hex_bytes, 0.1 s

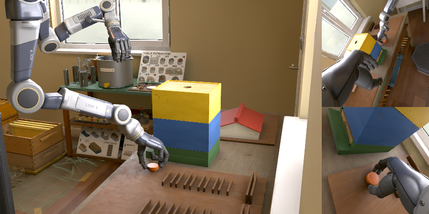R -46 575 1224, 0 100 0, 94 0 34, 42, tips 16 22 123, 23 79 125, 6 79 125, -10 40 64, -21 39 58. L -199 256 1636, 1 100 0, -48 1 88, 33, tips 15 -23 125, 21 -71 125, 4 -71 125, -12 -71 121, -27 -73 109. Base. Camera 605, -1 28 96, 100 2 0

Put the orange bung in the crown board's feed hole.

8008008008008008006AD800800800800800800800800800800800800800800800800800800800800800A92800800800800800800800800800800800800800800800800800800
